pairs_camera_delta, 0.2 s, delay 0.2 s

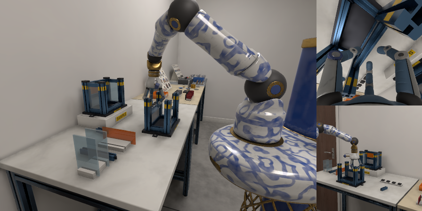R -29 -7 868, -4 96 28, -95 -13 28, 44, tips 0 -30 146, 26 15 146, -26 15 147. Base. Camera 355, 1 -96 -28

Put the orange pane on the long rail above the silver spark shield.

position x=-21 y=-53 z=-45 rotation rx=-0.5 ry=+12.1 rz=+3.5 grip=+1 thumb thumb_x=+0 thumb_y=-1 thumb_z=+1 index index_x=+0 index_y=+0 index_z=+0 middle middle_x=+0 middle_y=+0 middle_z=+0 | base forward=+0 left=+0 turn_left=+0.0
